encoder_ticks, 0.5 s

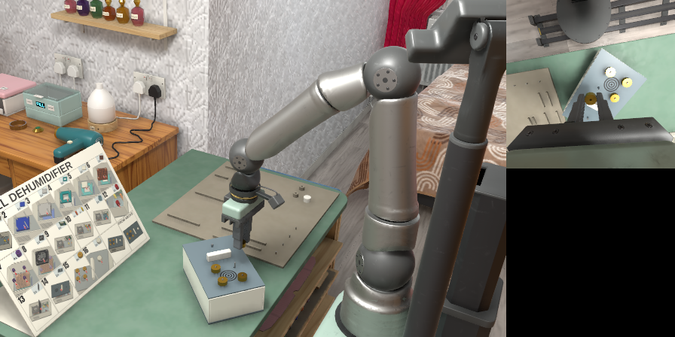R joints 54 5 54 134 -5 43 -172, 374 -9 151, 1 0 -100, 6 100 0, 22. Torso joints 420. Base. Camera -121 943 921, 39 -79 -47, -88 -47 5
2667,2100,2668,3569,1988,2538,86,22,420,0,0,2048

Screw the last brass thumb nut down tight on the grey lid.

2686,2143,2738,3566,1932,2536,81,12,421,0,0,2048
